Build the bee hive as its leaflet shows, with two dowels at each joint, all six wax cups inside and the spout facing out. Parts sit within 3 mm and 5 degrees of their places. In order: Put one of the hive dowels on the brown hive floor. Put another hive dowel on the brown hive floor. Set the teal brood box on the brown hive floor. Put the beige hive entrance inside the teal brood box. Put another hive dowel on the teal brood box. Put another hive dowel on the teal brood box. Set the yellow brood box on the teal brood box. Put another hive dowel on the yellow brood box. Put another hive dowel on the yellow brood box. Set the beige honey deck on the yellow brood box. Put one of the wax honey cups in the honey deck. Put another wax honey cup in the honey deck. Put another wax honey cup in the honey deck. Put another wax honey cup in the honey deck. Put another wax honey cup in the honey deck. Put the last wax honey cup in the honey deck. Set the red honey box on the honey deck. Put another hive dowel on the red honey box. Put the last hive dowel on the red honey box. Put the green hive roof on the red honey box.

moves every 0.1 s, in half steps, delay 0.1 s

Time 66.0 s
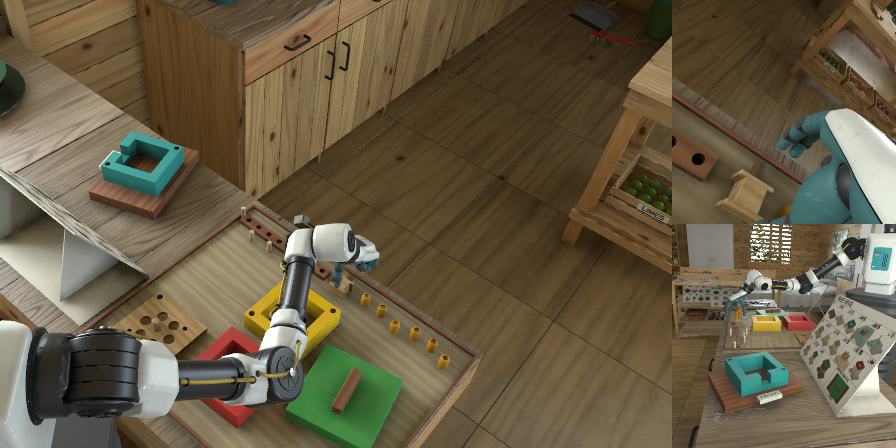C547 R536802495500600499563501578070t515504625i524589626m506589626r490540566l479539560e494761400

R498514498
R499534496
R498542498
R498538500
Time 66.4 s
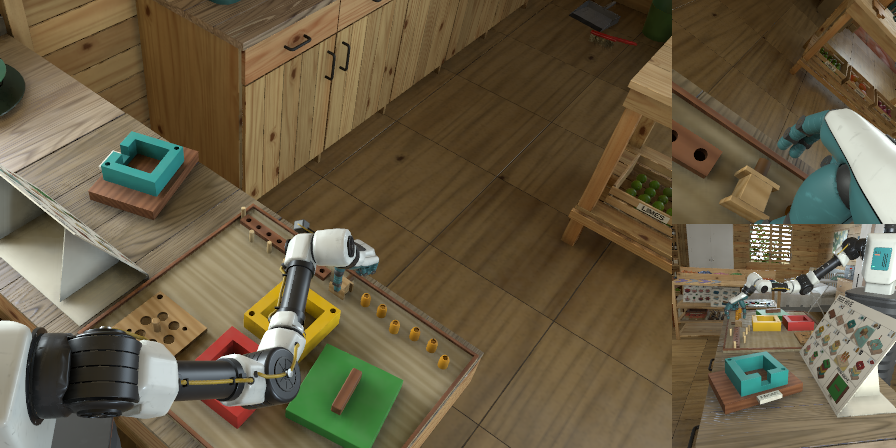C547 R537807495500600499563501578070t515504625i524589626m506589626r490540566l479539560e493762400

R498528500
R498520498
R498510498
R498500498
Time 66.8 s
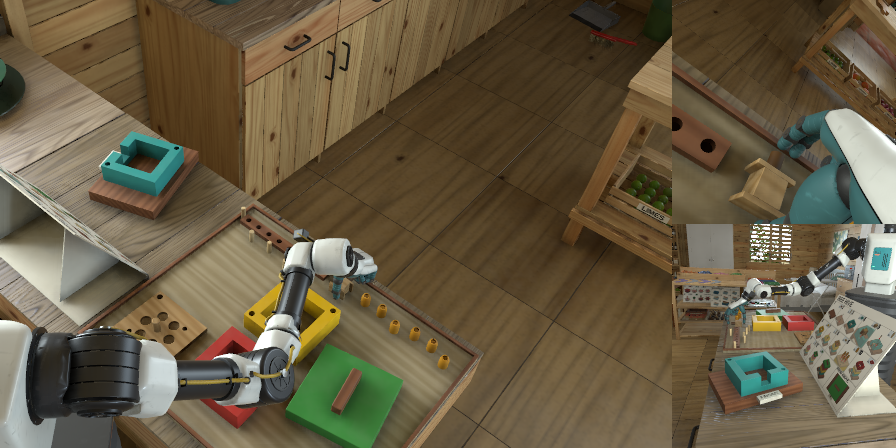C547 R537813495500600499563501578070t515504625i524589626m506589626r490540566l479539560e490764401

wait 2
Rt500504500i500497500m500495500
R498496498
Rt500504500i500497500m500495500
Rt500504500i500497500m500495500
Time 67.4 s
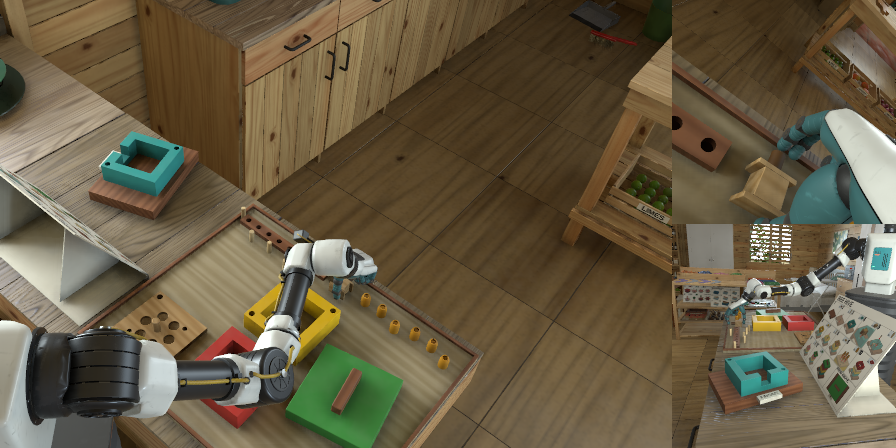C547 R537813495500600499563501578065t515507625i523587626m506586626r490540566l479539560e490764402

Rt500504500i500496500m500495500
Rm500495500
Rt500504500i500496500m500494500
Rt500504500i500496500m500494500
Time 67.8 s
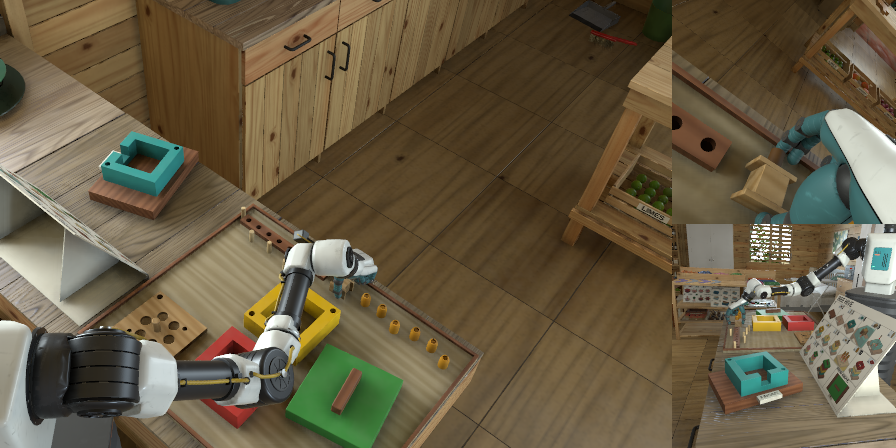C547 R537813495500600499563501578056t515511625i523583626m506580626r490540566l479539560e490764402

Rt500499500i500500499m500494500
Ri500501500m500494500
Rm500494500
Rm500494499
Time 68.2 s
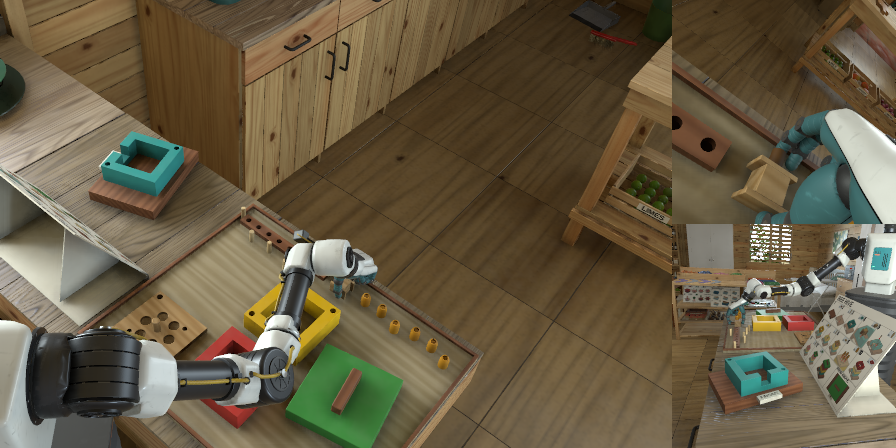C547 R537813495500600499563501578052t515511625i524583625m506573626r490540566l479539560e490764402

Rm500494500
Rm500494500
Rm500495500
Rm500494500
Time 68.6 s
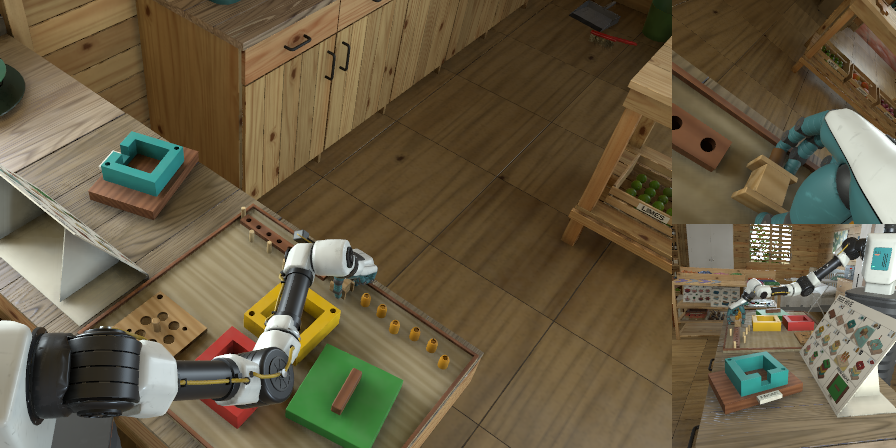C547 R537813495500600499563501578049t515510625i524583626m506565626r490540566l479539560e490764402

Rm500494500
Rm500494500
Rt500502500m500499500
Rt500510499i500497499m500498498r500500499l500500499
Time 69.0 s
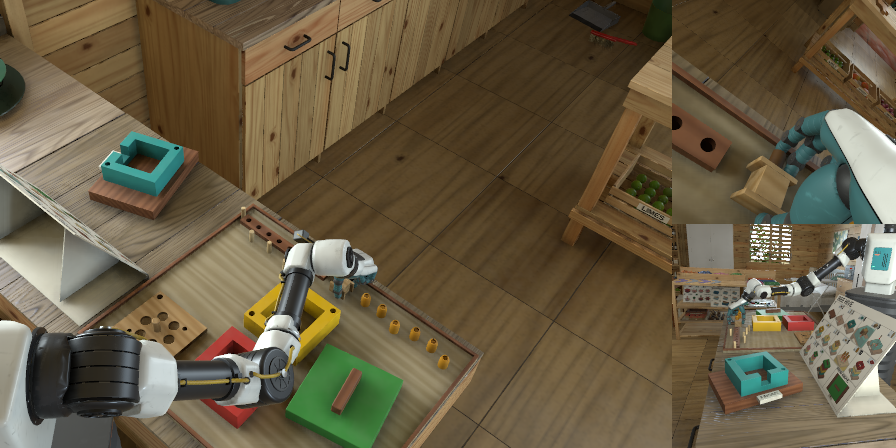C547 R537813495500600499563501578047t515509625i524583626m506559626r490540566l479539560e490764402

Rt500517498i500494499m500495496r500500497l500500497
Rt500519497i499492499m500492495l501500497
Rt500517498m499490496r500500497
Rt501518498i499491500m499488496r500500497l501501497
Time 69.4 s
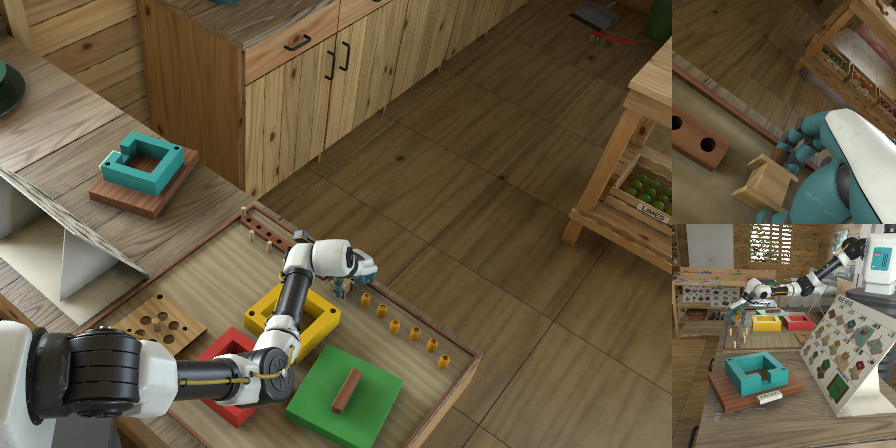C547 R537813495500600499563501578042t515513624i523581625m507560625r490540563l479539557e490764402

R496492497
R496488497r500500497l500500498
R496478497t501520497r500500497l500500498
R496466497
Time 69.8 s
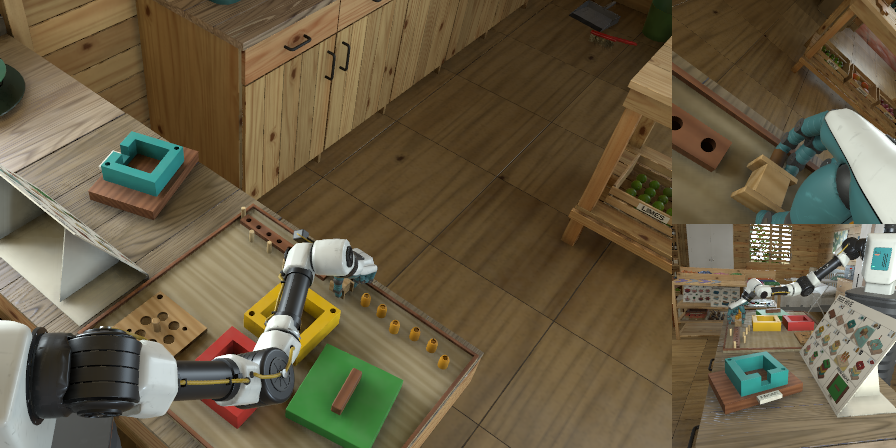C547 R537813495500600499563501578042t515512624i523580626m506558626r490540561l479540555e490764401

R497454495
R499448496i500493499r500501498l500501498
R500454498
R498474500
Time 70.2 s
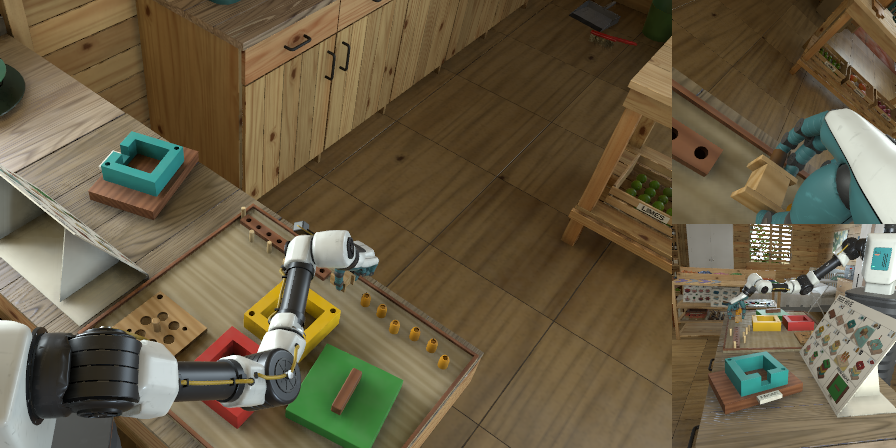C547 R537805494500600499563501578042t515512624i523580626m506558626r490540558l479540553e494762400

Rt500520497r500501499l500501499
hold
hold
R497484495500486500500r499502499l500501500
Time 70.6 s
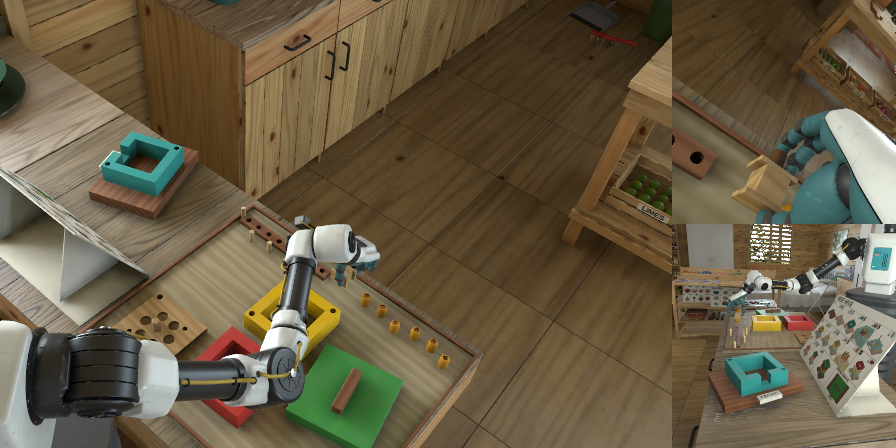C547 R537802495500600499563501578042t515512624i523580625m506559626r490541556l478541551e494761400

R494474491502470500500
R494470491502462500500
R494474491500462500500
R493476493500464500500
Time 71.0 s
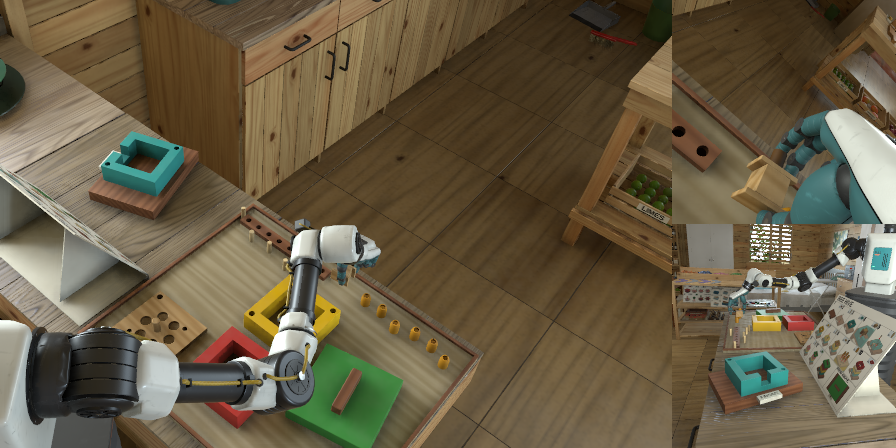C547 R536799494500600500549500587042t515513624i523580625m506559626r490543556l478542551e499757396

R493480493500464500500
R495480493500464500500
R496480491500462500500
R494482491500462502500
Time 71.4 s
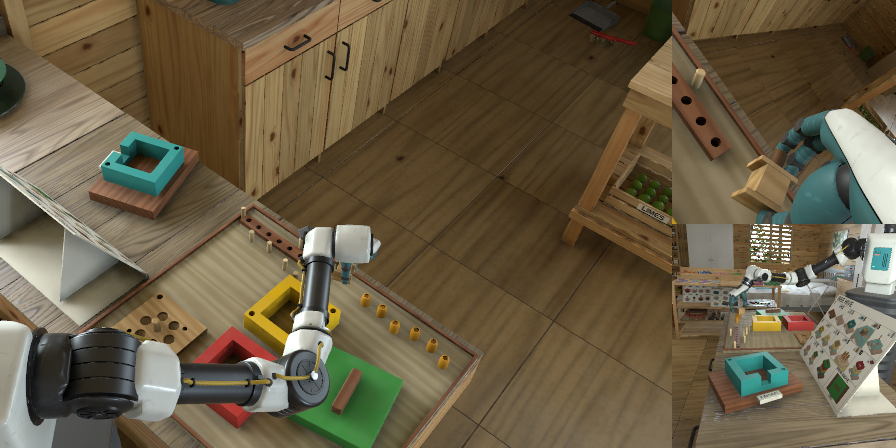C547 R536795492501600499524500597042t515513624i523580625m506559626r490543556l478542551e505752393

R494482491500464502500
R493480493502464500500
R494482491500462500500
R494484491500462500500
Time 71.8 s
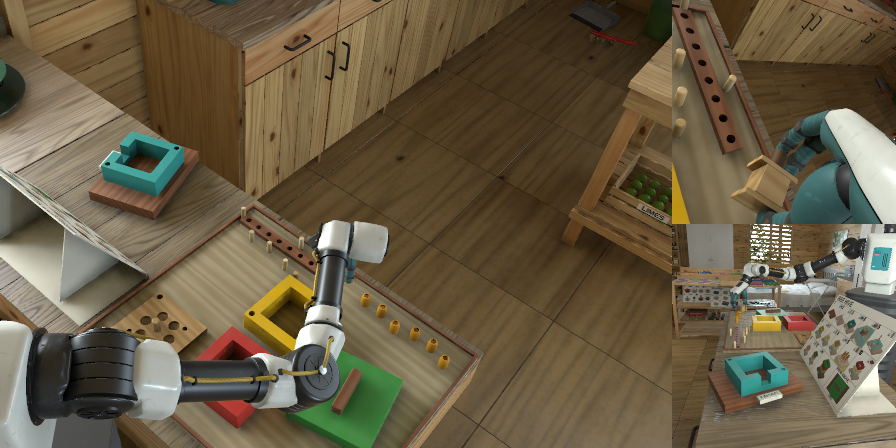C547 R535792491500600500497500600042t515513624i523580625m506559626r490543556l478542551e508747392

R492484490500464502500
R490486488500464502500
R488486486500462500500
R489488484500462500500
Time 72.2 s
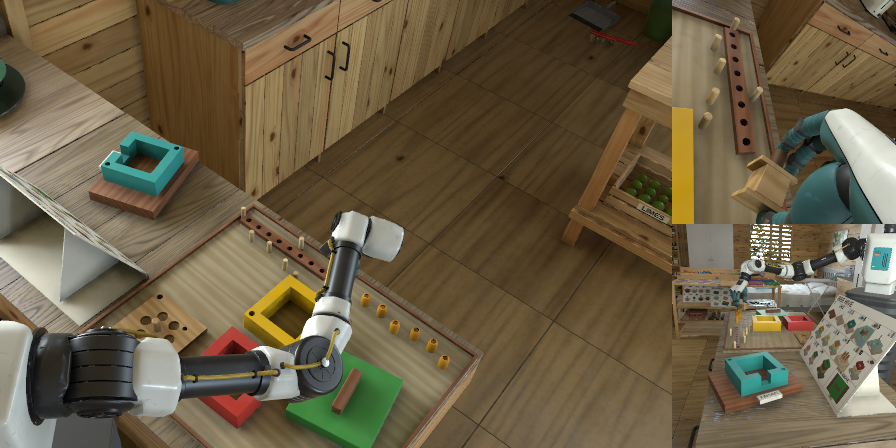C547 R534790489500600499470500595042t515513624i523580625m506559626r490543556l478542551e509744395

R489490482500464500500
R486492477500464500500
R486494477500466500500
R491494484500478500500
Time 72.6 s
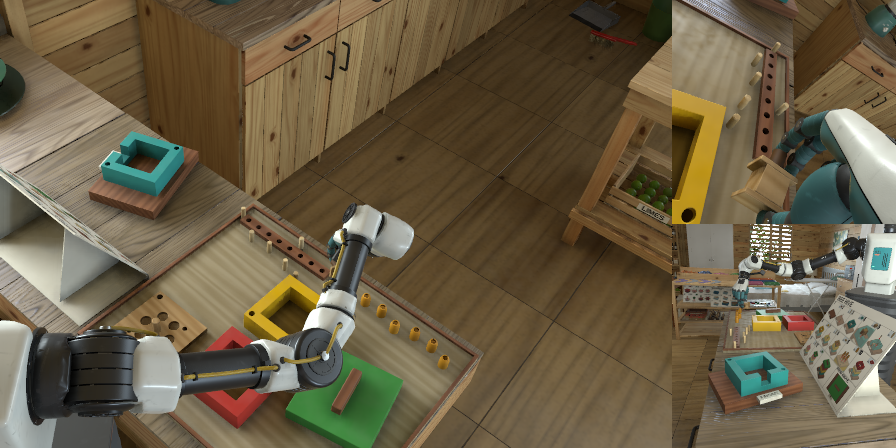C547 R532788486500600500446500584042t515513624i523580625m506559626r490543556l478542551e509742398

R493496493
hold
hold
hold
B503503504
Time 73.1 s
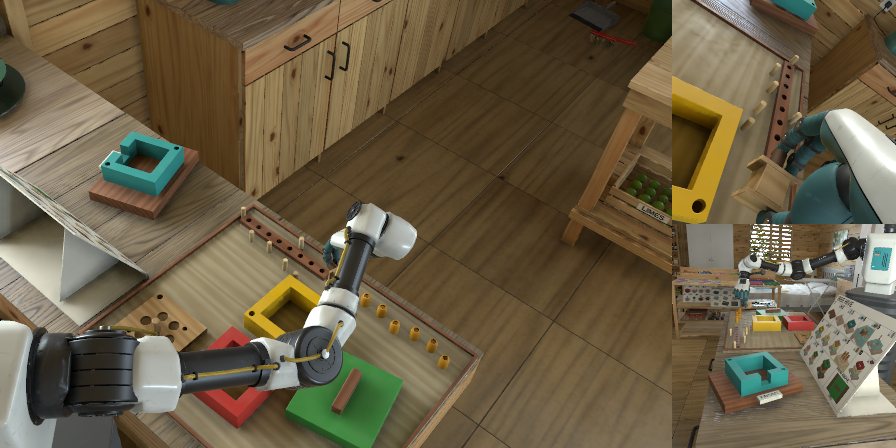C547 R531788484500600500438500578042t515513624i523580625m506559626r490543556l478542551e509741398

B510510517
B519521535
B528531549
B533537558
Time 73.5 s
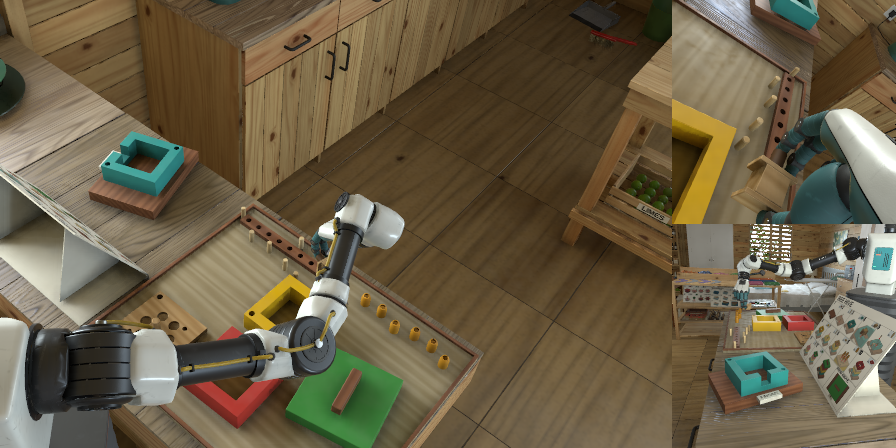C547 R521788494499600500434499575042t515513624i523580625m506559626r490543556l478542551e501741408

B535539563
B533536558
B527530548
B518520533
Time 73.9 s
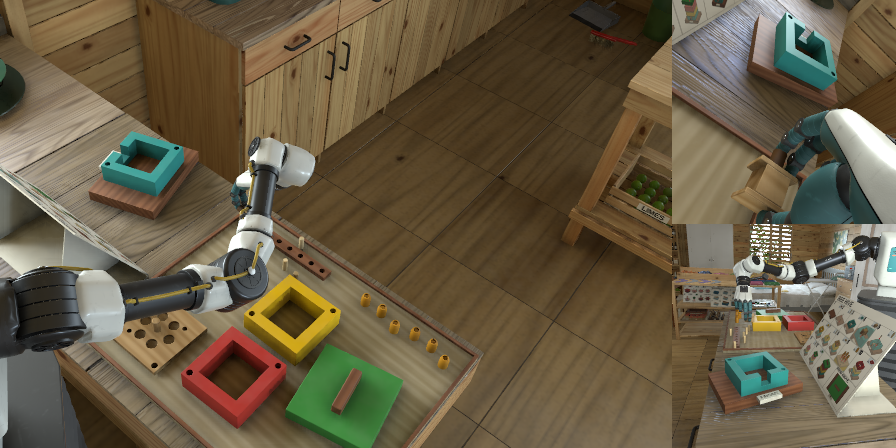C547 R469788532501600499420501560042t515513624i523580625m506559626r490543556l478542551e467741444

B508508515
B506501508
B512499514
Rt502520497 B522500524
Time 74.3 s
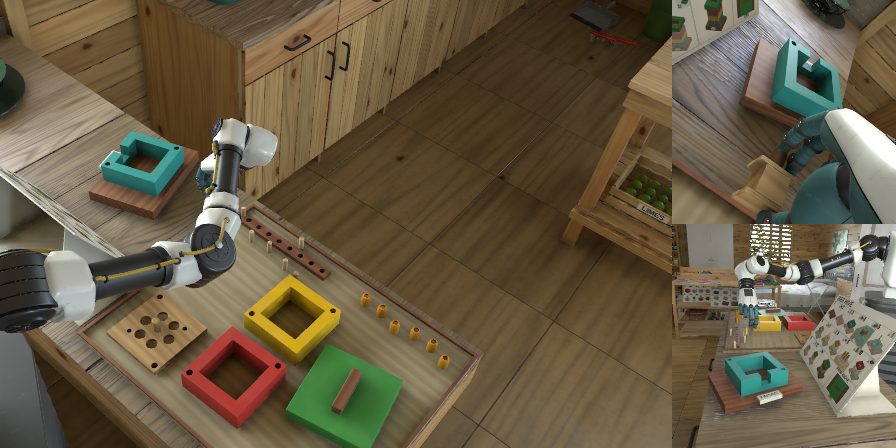C547 R458788537500600500418500557042t515513624i523580625m506559626r490543556l478542551e462741449

B531501534
B537501541
B541501546
B543502548
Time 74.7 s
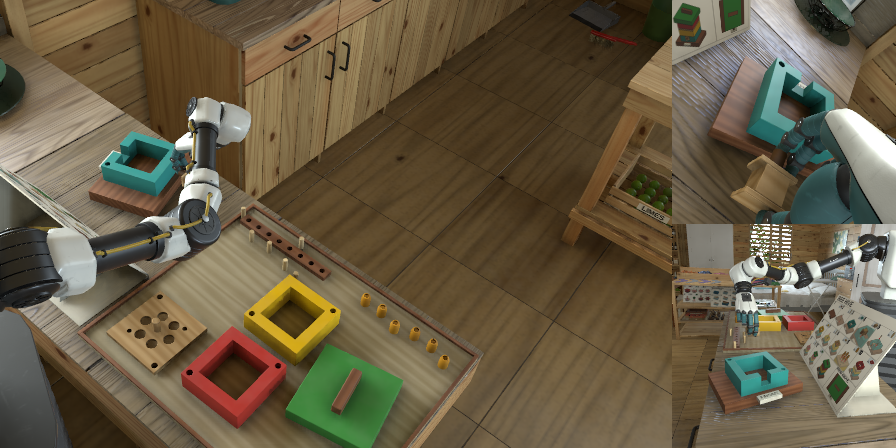C547 R437788557500600500413500549042t516513624i523580625m506558626r490543556l478542551e448742470

B540502545
B536501541
B530501534
B522501525
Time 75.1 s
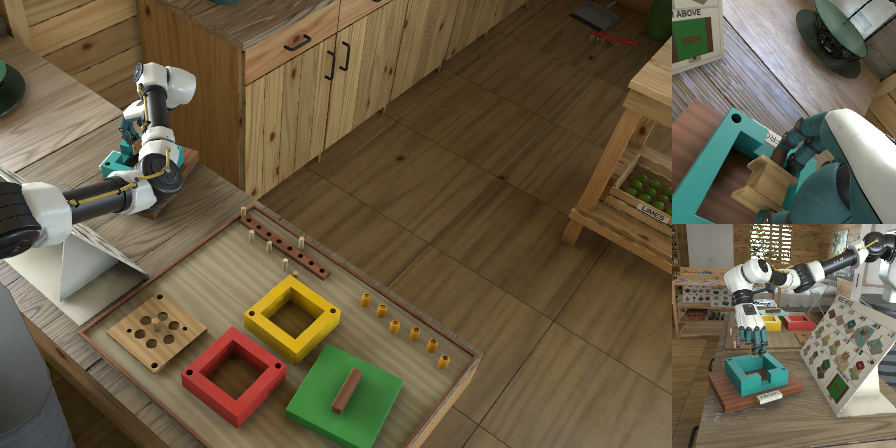C547 R403789582500600499407500536042t516513624i523580625m506559626r490543556l478542551e428741496

B514500516
hold
hold
hold
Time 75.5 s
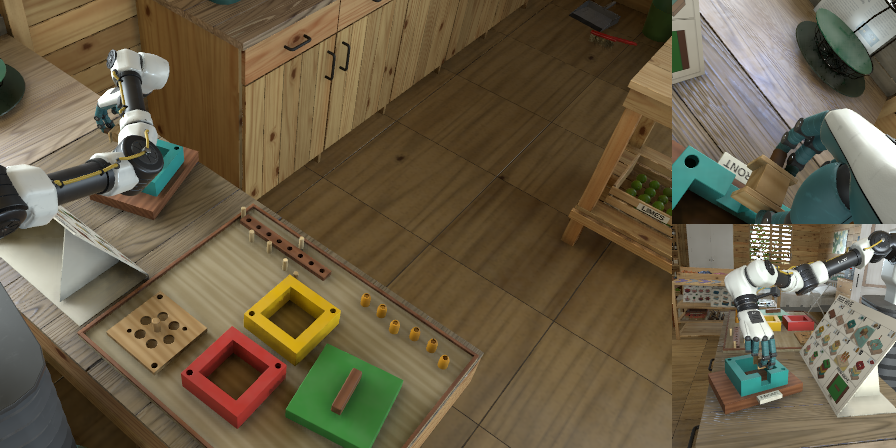C547 R390788590501600499405501531042t516513624i523580625m506559626r490543556l478542551e420741505

hold
hold
hold
hold
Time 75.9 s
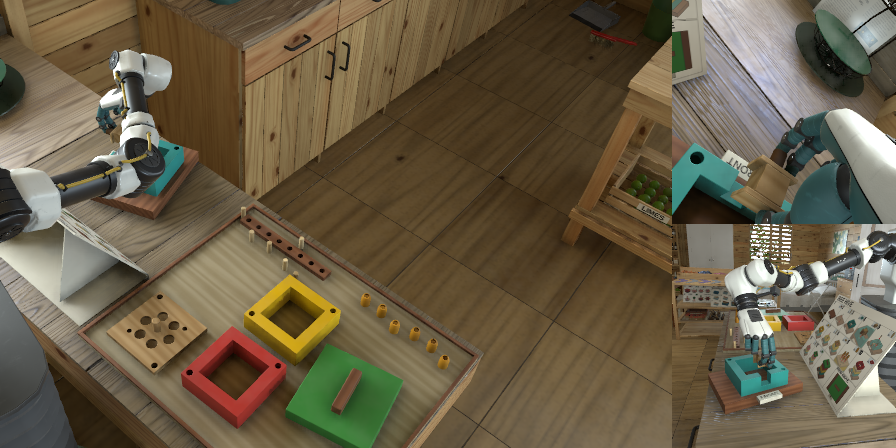C547 R391788589500600500405500531042t516513624i523580625m506558626r490543556l478542551e419741505

Rt500520497
hold
hold
R494510492501498499500
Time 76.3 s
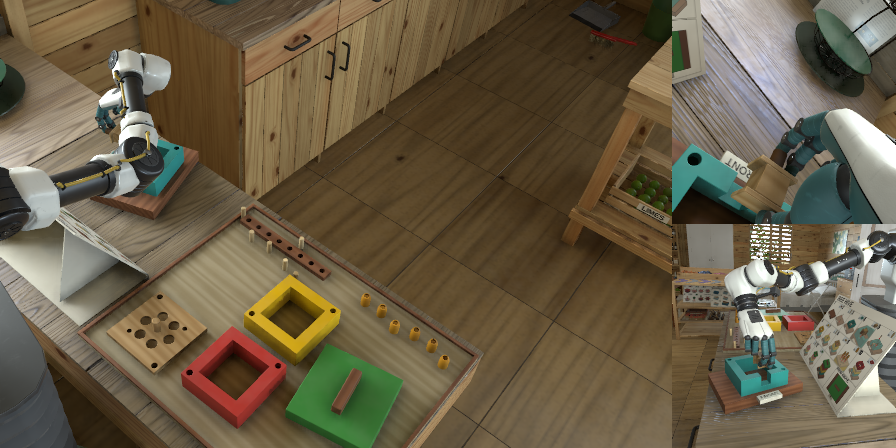C547 R391788589500600500405500531042t515513624i523580625m506559626r490543556l478542551e419741505

R490524490500496497500
R489528492
R493518496
R497510497
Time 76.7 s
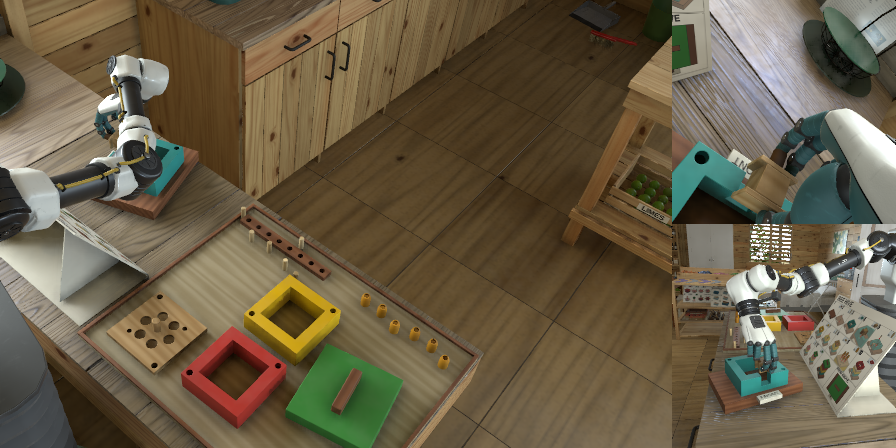C547 R390793588501600499404501529042t515513624i523580625m506559626r490543556l478542551e418744505

R499500496
hold
hold
hold
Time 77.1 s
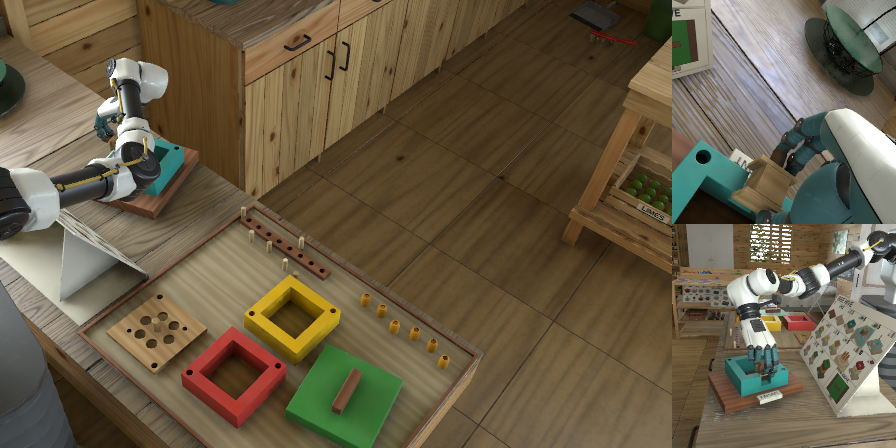C547 R389794588501600499404501529042t515513624i523580625m506559626r490543556l478542551e417744504

hold
R500498497
R499498499
R499498499
R499500496
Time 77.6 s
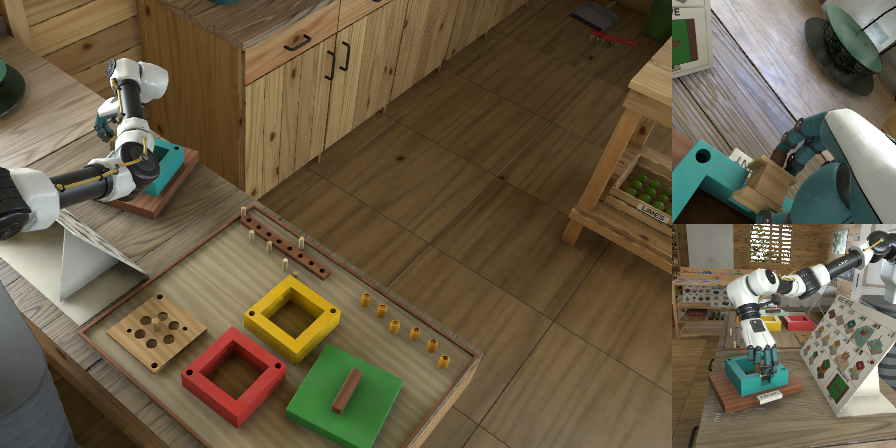C547 R389795588501600499404501529042t515513624i523580625m506559626r490543556l478542551e417744505

R500502494
R499502496
R499504496
R499504496
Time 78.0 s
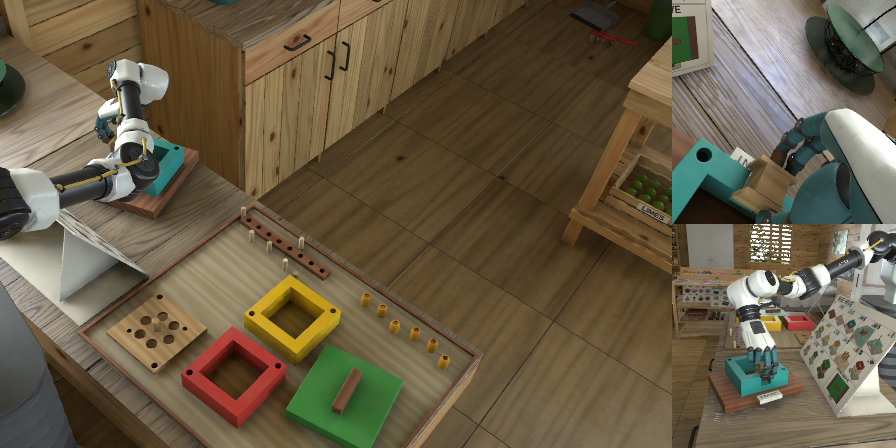C547 R389796588501600500404501529042t515513624i523580625m506559626r490543556l478542551e417745505

R500502497
hold
hold
hold
R499502496
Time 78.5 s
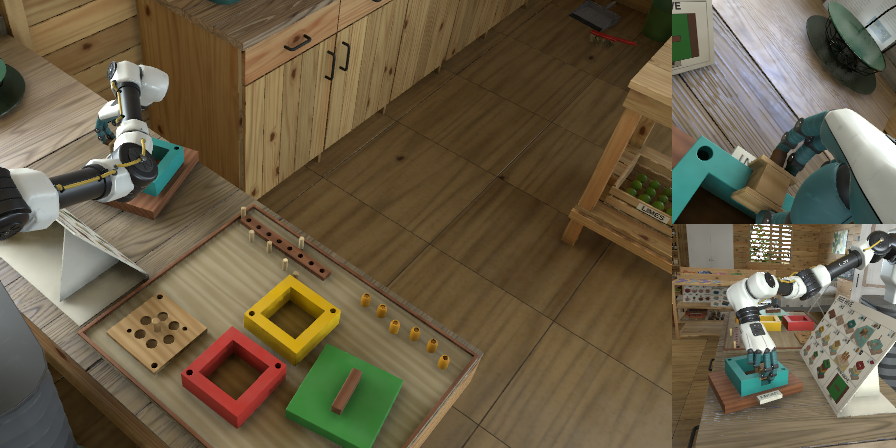C547 R389797588501600499404501529042t515513624i523580625m506559626r490543556l478542551e416745505

R497510494
R497516494
R499516496
R499514496
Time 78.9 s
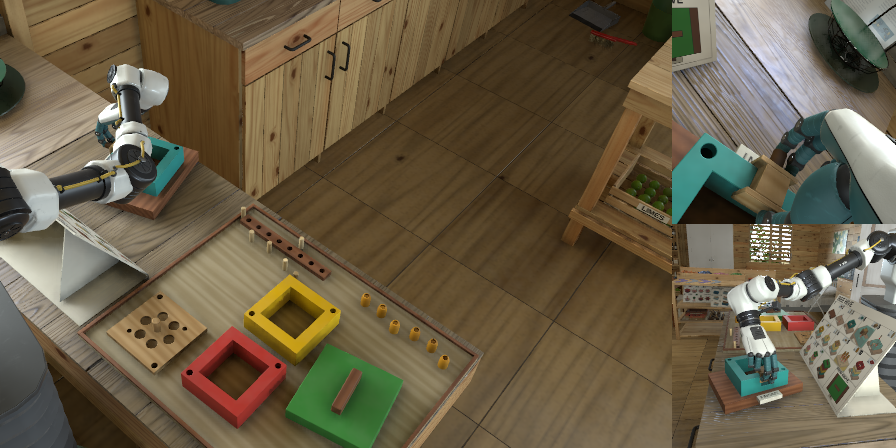C547 R389800588501600499404501529042t515513624i523580625m506559626r490543556l478542551e415746505

R499512496
R500508497
R500504497
hold
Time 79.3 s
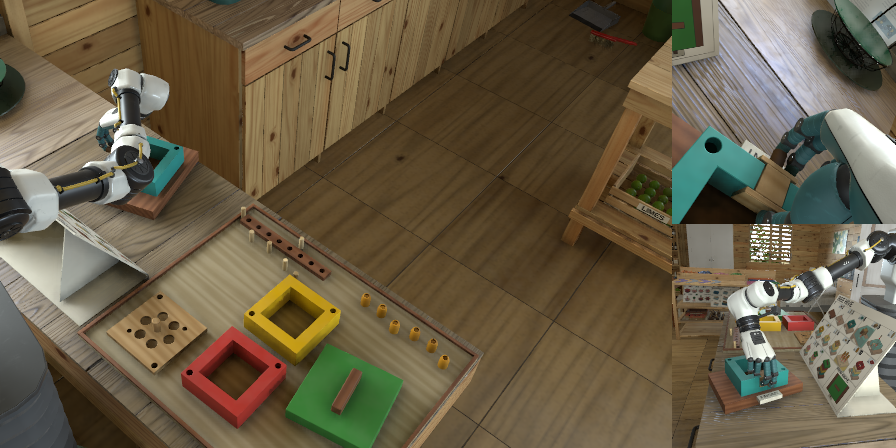C547 R389803588501600499404501529042t515513624i523580625m506559626r490543556l478542551e414747505

R499498496
hold
Rm499488494
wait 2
R500496497
hold
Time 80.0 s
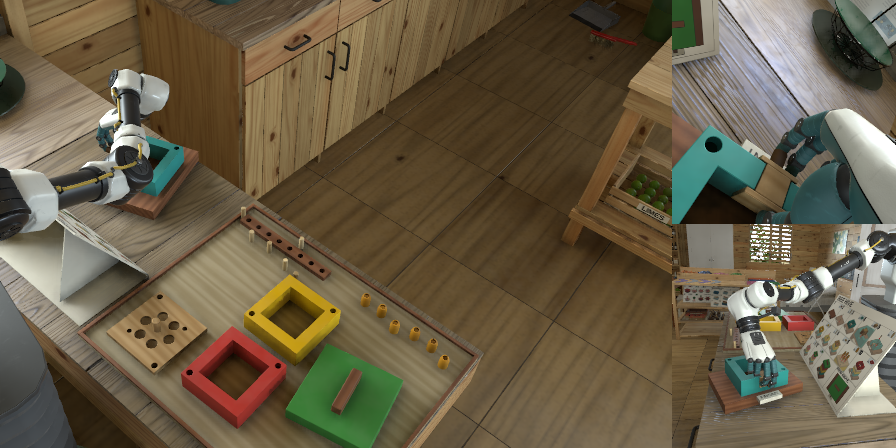C547 R389803588501600500404501529041t515512624i523580625m505558626r490543556l478542551e413747505

R501496499
hold
hold
hold
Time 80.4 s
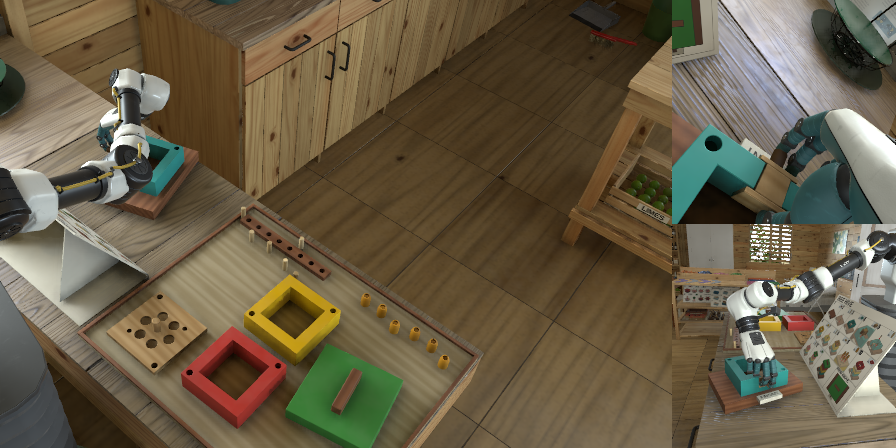C547 R390803589501600499404501529041t515512624i523580625m505558626r490543556l478542551e413747505

R501496496t500510499i500497500m500494498
Rt501500500i500499500m500499500
Rt500498500i500502500m500502500
Rt500496500i500504500m500504500
Rt500491500i500511500m500517499r500499502l500499501
Rt499489500i500514500m500530499r501497503l501498505
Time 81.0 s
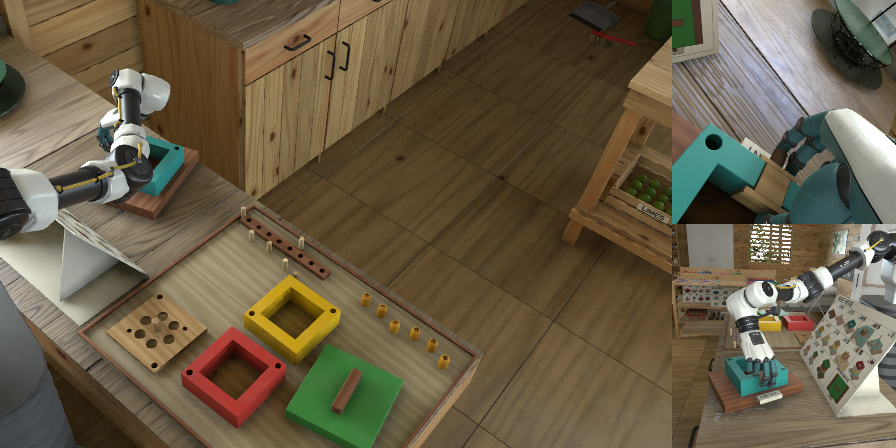C547 R390803589501600499404501529048t516509624i523583625m506562626r490543556l478542551e413747505

Rt500496500i500507500m500524499r500499505l500499503
Rt500502500i500498500r500499503l501498505
R499490496t500504500r500501505l500500503
R499484496i500496500m501500500r500499505
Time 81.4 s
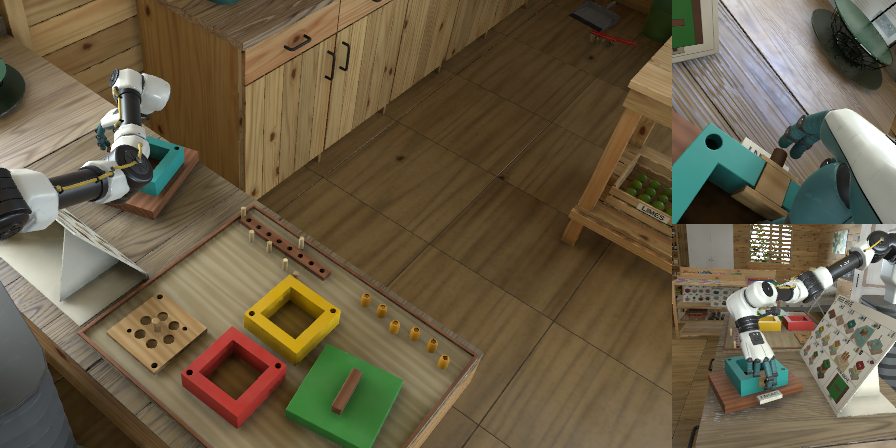C547 R390803589501600499404501529071t515504624i523591626m506589625r490541561l478540556e413747505

R499470496r500499505l500500502
R499454496r500500502
R499442496r500500501
R497438494l501500501
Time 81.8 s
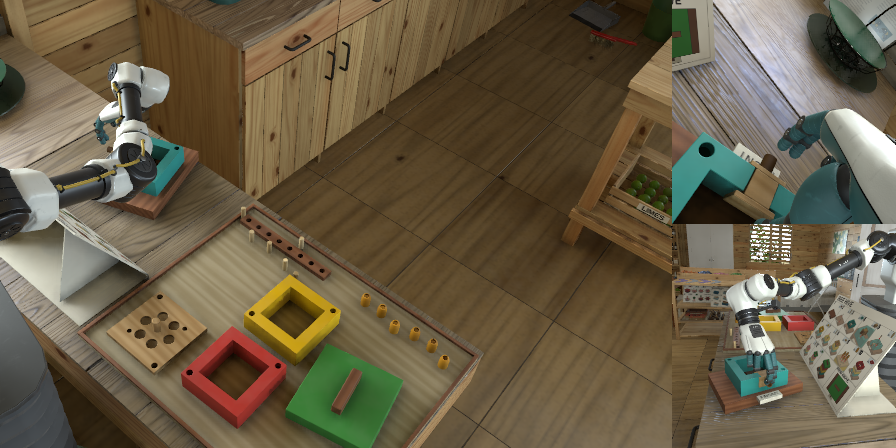C547 R390797589501600500404501529068t515505624i523588626m507588625r490540566l478540558e415746505

R497450494
R499472496
R499492496500498500500l500499501
hold
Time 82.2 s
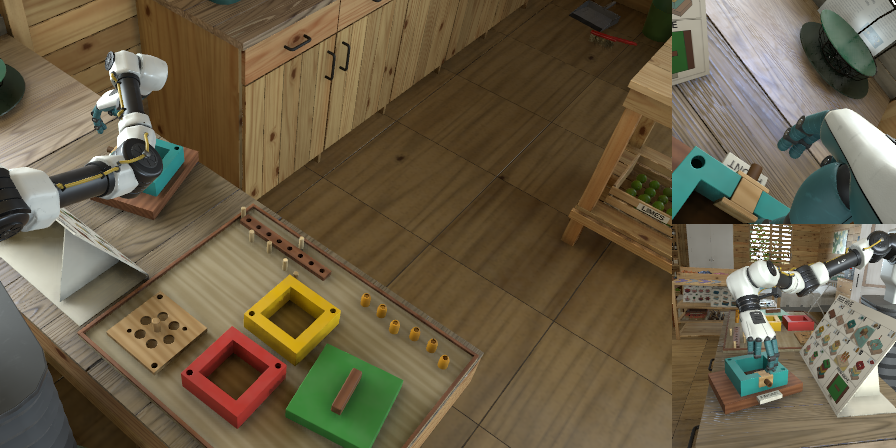C547 R390789588501600500404501529068t515505624i523588626m507588625r490540566l479540559e419742505

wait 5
R499496496
hold
R499496496
hold
B499500499
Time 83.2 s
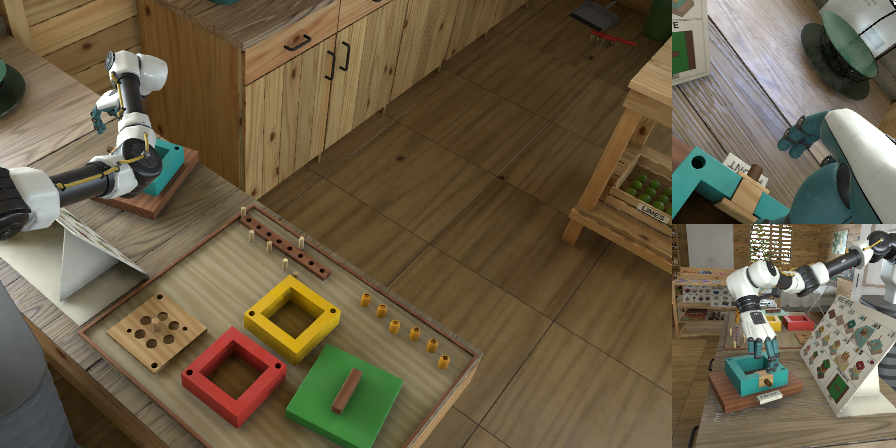C547 R389789588501600500404501529068t515505624i523588626m507588625r490540566l478539560e418742505

B492499494
B479498483
B465497472
B453497463
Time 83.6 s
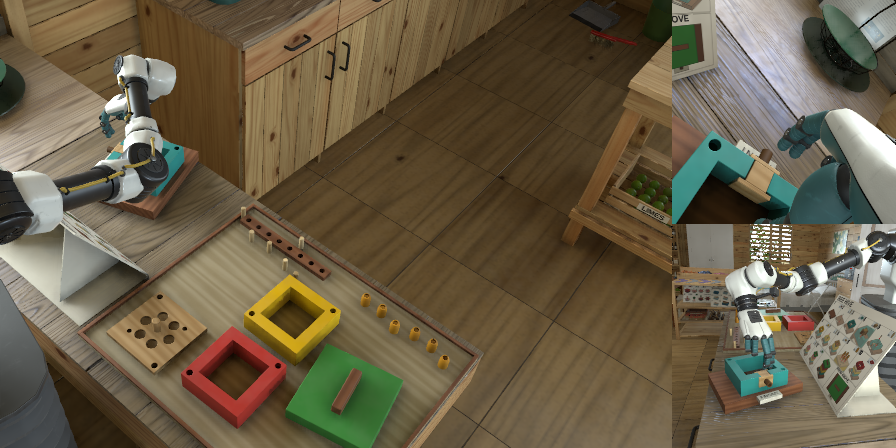C547 R398790584502600499405502532068t515505624i523588626m507588625r490540566l478539560e424742500

B446496457
B444496456
B448496458
B455497464
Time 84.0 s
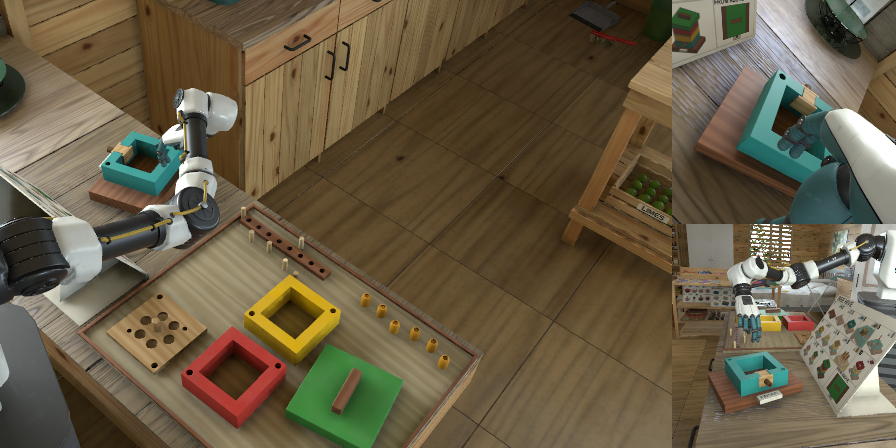C547 R438789556501600500410501544068t515505624i523588626m507588625r490540566l478539560e450742473

B468498474
B483499486
B494498494
B494496493
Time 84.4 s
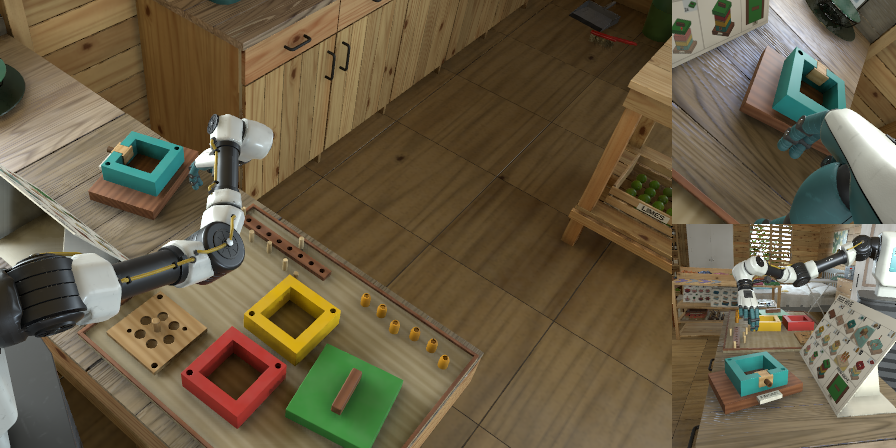C547 R455788540501600500413501550068t515505624i523588626m507588625r490540566l478539560e463743455

B487492488
B480487482
B473484475
B468481470
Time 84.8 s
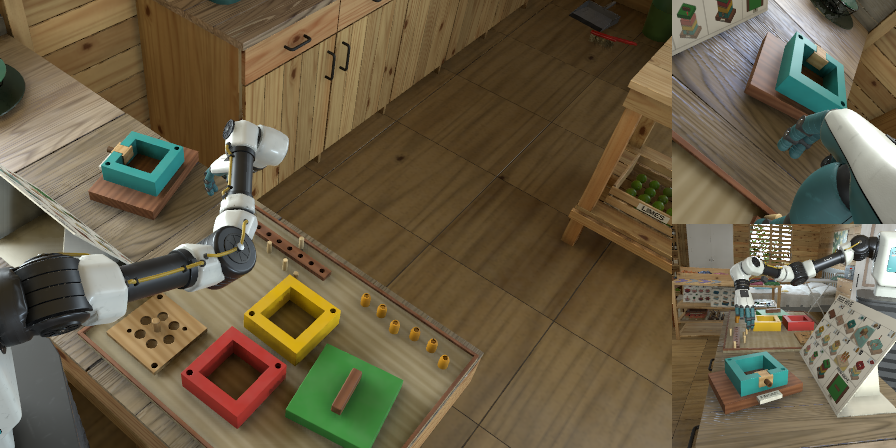C547 R468789535502600499415502553068t515505624i523588626m507588625r490540566l478539560e472742448

B466480469
B465479468
B466480468
B468481470
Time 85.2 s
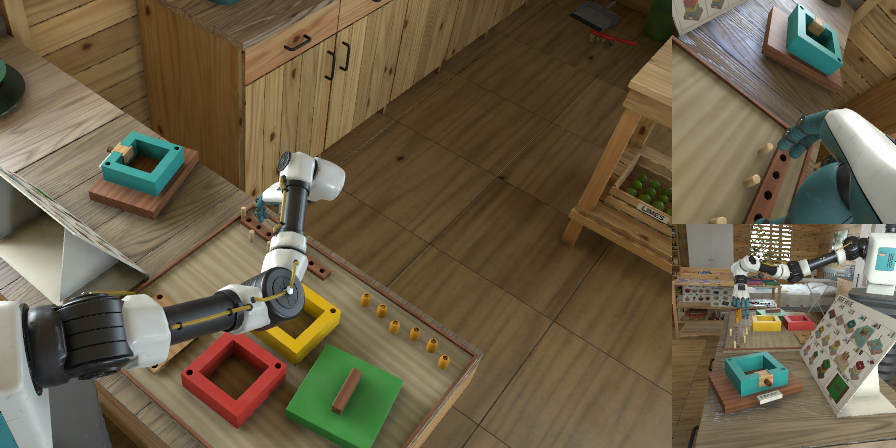C547 R498789513501600499421501561068t515505624i523588626m507588625r490540566l478539560e492742428

B472483473
B476486477
B483489483
B490493490
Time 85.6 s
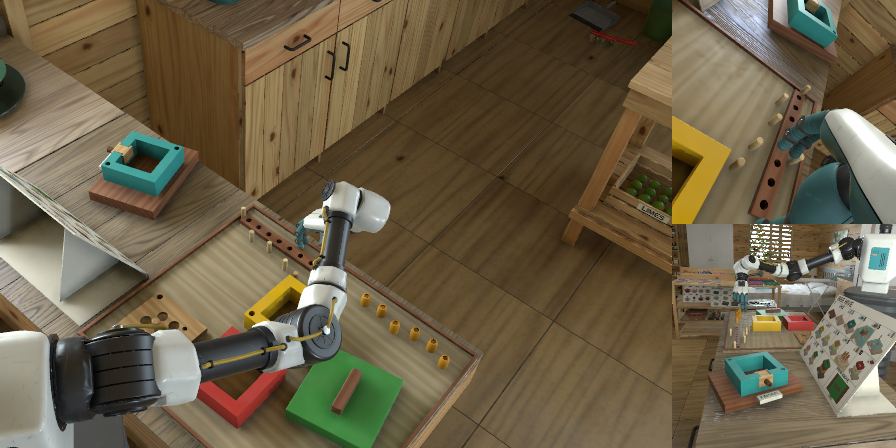C547 R519789496501600499426501567068t515505624i523588626m507588625r490540566l478539560e508742410

hold
hold
hold
hold
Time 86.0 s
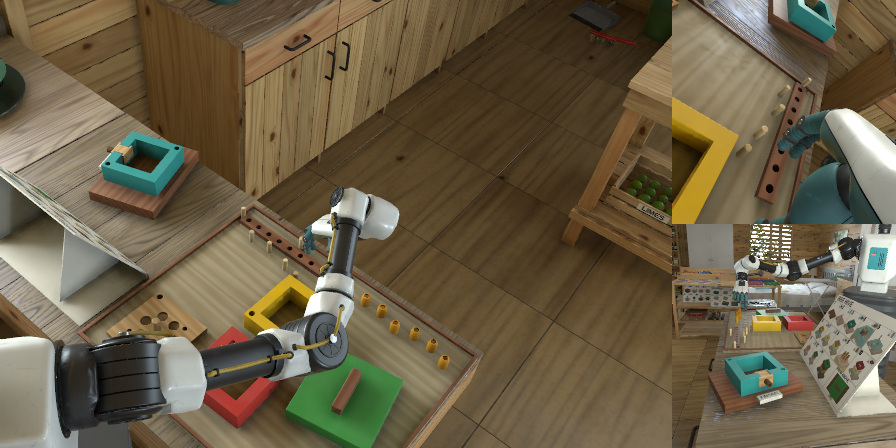C547 R521789494501600499427501568068t515505624i523588626m507588625r490540566l478539560e511743406

hold
hold
hold
hold
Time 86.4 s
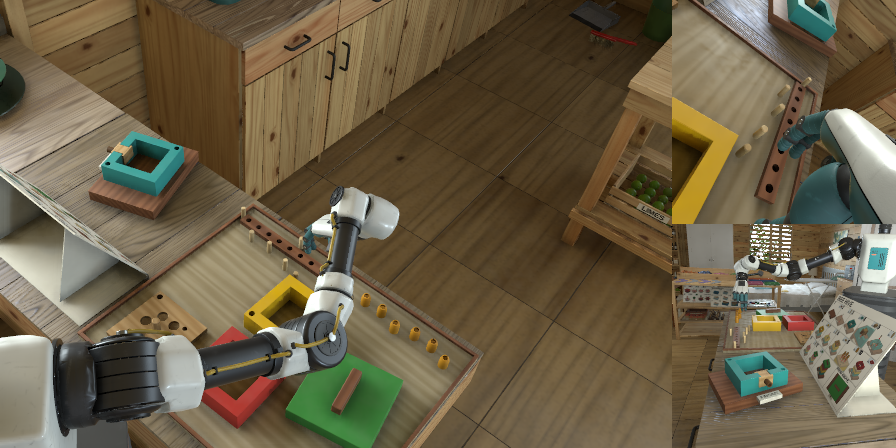C547 R522789494501600499427501568068t515505624i523588626m507588625r490540566l478539560e511742406

hold
R477498512500514500500t500508500i500492500m500492500
R459498523500530500500t500512500i500489500m500488500
R452498526500538500500t500511500i500489500m500488500
